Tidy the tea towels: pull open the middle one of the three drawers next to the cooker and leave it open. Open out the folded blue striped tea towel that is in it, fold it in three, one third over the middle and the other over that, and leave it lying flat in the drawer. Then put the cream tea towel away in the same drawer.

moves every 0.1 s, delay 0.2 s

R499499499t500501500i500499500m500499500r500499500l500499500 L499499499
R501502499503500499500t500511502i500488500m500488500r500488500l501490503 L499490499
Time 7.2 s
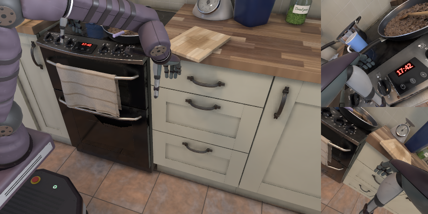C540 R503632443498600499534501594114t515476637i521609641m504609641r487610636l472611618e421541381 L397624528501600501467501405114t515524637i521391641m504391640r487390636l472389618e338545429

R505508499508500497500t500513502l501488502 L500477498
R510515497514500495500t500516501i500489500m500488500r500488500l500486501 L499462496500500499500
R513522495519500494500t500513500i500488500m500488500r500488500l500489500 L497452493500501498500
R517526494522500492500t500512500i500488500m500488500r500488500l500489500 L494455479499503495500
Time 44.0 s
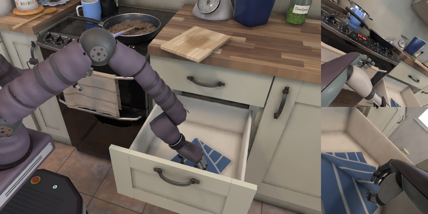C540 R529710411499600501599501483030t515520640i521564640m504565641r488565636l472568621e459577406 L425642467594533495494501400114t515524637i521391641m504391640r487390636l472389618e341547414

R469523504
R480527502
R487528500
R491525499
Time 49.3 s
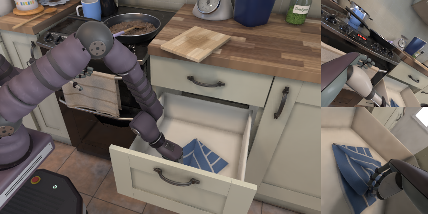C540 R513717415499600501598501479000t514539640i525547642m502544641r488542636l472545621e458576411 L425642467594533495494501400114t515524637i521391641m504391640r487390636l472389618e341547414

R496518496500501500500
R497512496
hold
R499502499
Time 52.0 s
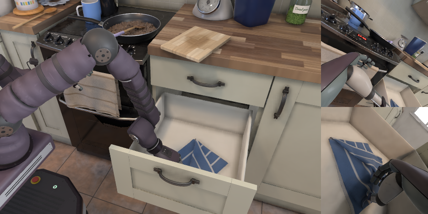C540 R511719413500600501597500477026t515522639i521562640m504562640r487563636l473565621e458577410 L425642467594533495494501400114t515524637i521391641m504391640r487390636l472389618e341547414

hold
hold
hold
R500500506500496500500r500497500l500497500
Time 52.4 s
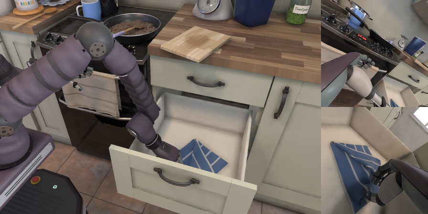C540 R510716414500600501597501478026t515522639i521562640m504562640r487563636l473565621e457575410 L425642467594533495494501400114t515524637i521391641m504391640r487390636l472389618e341547414

R500502512500491500500t500507499i500497499m500498499
R501505517500488500500t500503500i500497500m500497500l500498500
R501508518500487500500t501510498i500495499m500497499
R502513515500490500500t500499501i500500501m500499501
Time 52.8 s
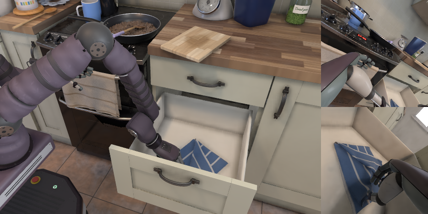C540 R511717417499600501599501484020t515526639i521560640m504561640r487560636l473563621e457575411 L425642467594533495494501400114t515524637i521391641m504391640r487390636l472389618e341547414

R502518511t500506499i500497499m500498500
R502518506t499495502i500501501m500500501
R501516502t500496501
R499512500m500501500
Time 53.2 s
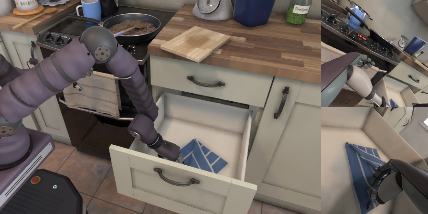C540 R511721421499600500600501493013t515530639i521557640m504559640r487560636l473563621e458578412 L425642467594533495494501400114t515524637i521391641m504391640r487390636l472389618e341547414

R498510499
hold
hold
hold
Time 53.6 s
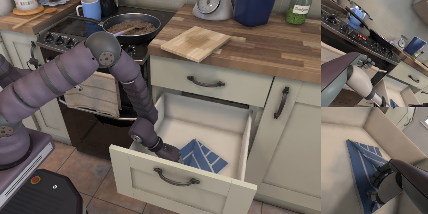C540 R511725421499600501600501493020t515525640i521559641m504560640r487560636l473563621e460583413 L425642467594533495494501400114t515524637i521391641m504391640r487390636l472389618e341547414

hold
Rt500505500i500495500m500495500r500495500l500495500
hold
Rt500505500i500494500m500495500r500495500l500495500
Rt500505500i500494500m500495500r500495500l500495500
Rt500505500i500494500m500495500r500495500l500495500
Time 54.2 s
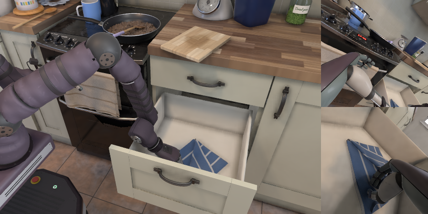C540 R511725421499600501600501493012t515528640i521555641m504555640r487556636l473558621e461583413 L425642467594533495494501400114t515524637i521391641m504391640r487390636l472389618e341547414

Rt500505500i500494500m500495500r500495500l500495500
R499499499t500505500i500493499m500495500r500495500l500495500
Rt500506500i500493499m500495500r500495500l500495500
Rt500506499i500494499m500495500r500494500l500495500
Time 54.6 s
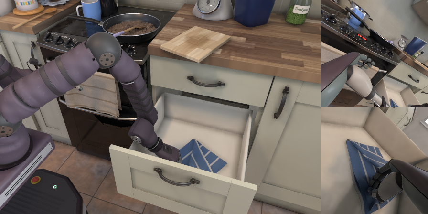C540 R511725421499600501600501493001t515533640i521548642m504549641r487549636l473552621e461583413 L425642467594533495494501400114t515524637i521391641m504391640r487390636l472389618e341547414

Rt500504499i500497499m500499500l500496500
Rt501517494i498490495m500496497
Rt503529488i497484491m501492495
R499500500t504537483i496479489m501490494
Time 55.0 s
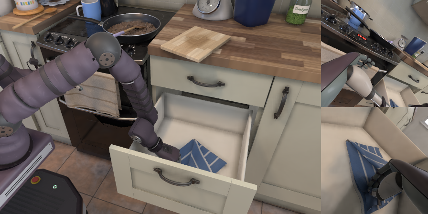C540 R511725421499600501600501493000t515534641i522546642m504546641r487543636l472545621e461583413 L425642467594533495494501400114t515524637i521391641m504391640r487390636l472389618e341547414

hold
hold
R500497500t504529486i496484491
R501490500
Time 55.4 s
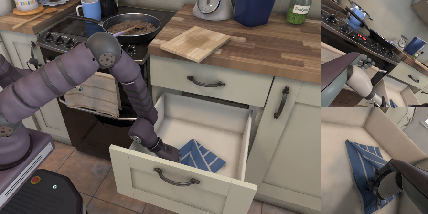C540 R511725421499600501600501493000t515541638i522542641m504547641r487543636l472545621e461583413 L425642467594533495494501400114t515524637i521391641m504391640r487390636l472389618e341547414

R502482501i496483490
R503475502
R503472504
R506470506500499500500
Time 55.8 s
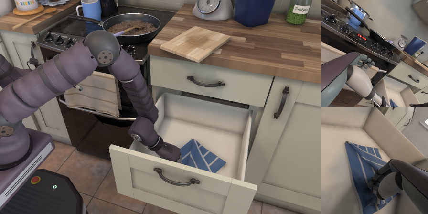C540 R512721422499600501600501493000t514541638i521544641m504547641r487543636l472545621e459580413 L425642467594533495494501400114t515524637i521391641m504391640r487390636l472389618e341547414

R508469507501498500500
R510469507501497500500
R509472507501497500500
R506479505
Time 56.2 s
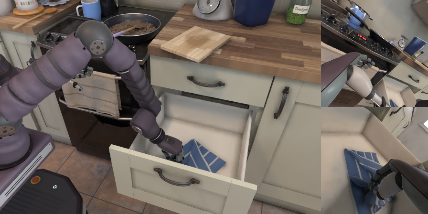C540 R514712424499600501600501495000t514541638i521544641m504547641r487543636l472545621e455573413 L425642467594533495494501400114t515524637i521391641m504391640r487390636l472389618e341547414

R503488503500498500500
R501494501
hold
hold
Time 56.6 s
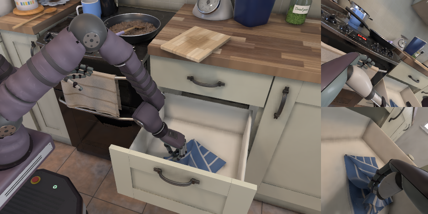C540 R516708425499600501600501497000t514541638i521544641m504547641r487543636l472545621e452570413 L425642467594533495494501400114t515524637i521391641m504391640r487390636l472389618e341547414

hold
R501487504 Lt500495502i500506500m500506500r500506500l500504502
R502474507e487485501 L501500499t500489502i500512500m500512500r500512500l501510503
R504461511500499500500e481477499 L513504495t500489502i500512500m500512500r500512500
R504454513500498500500e480473489 L529509489t500488500i500512500m500512500r500512500l500512500
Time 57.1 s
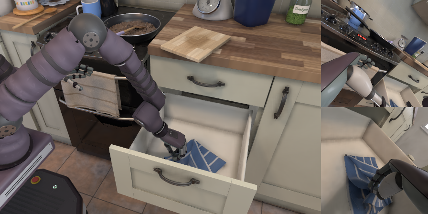C540 R516706425499600501600501497000t514541638i521544641m504547641r487543636l472545621e451568413 L425642467594533495494501400112t515521639i521395641m504395640r488394636l472392620e341547414

R506451516500497500500 L545514482t500488500i500512500m500512500r500512500l500510499
R508449518 L555516478t500489500i500512500m500512500r500512500l500510499
R508449519500497500500 L560517476t500489500i500512500m500512500r500512500l500511500e533530481
R507449519501497500500 L562517475t500488500i500512500m500512500r500512500l500512500e532532480
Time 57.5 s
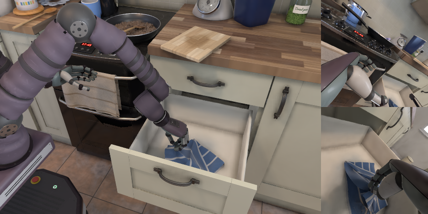C540 R518694429499600501600501498000t514541638i521544641m504547641r487543636l472545621e446562411 L432644464594533495494501400081t515506640i521410641m504410640r488409636l473407621e346550412

R506448517500497500500 L562518475t500496500i500502500m500501500r500505500l500506500
R506448515500497500500 L562518476t500487499i500506499m500502499r500504500l500504500e530532496
R507452513 L560519477t500501500i500502500m500503500e529530509
R506460511500498501500 L557519478t500501500l500502500e528530516
